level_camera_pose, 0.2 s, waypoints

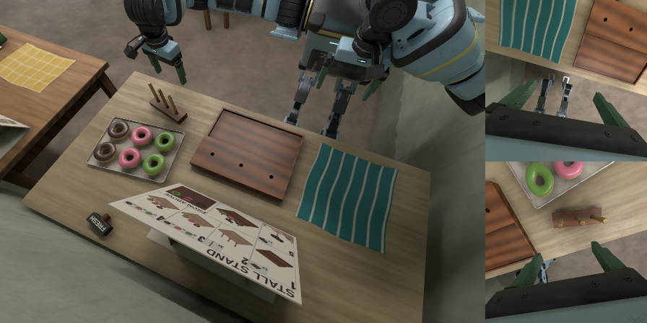R -237 531 565, 0 100 0, -87 0 49, 93. L 265 435 414, 0 100 0, -94 0 34, 110. Base. Camera 1509, 0 91 42, 100 0 0
R441633391500600500413500549093 L566609353500600500406500534110 B500500500

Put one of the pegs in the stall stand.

R440635388500600500413500549053
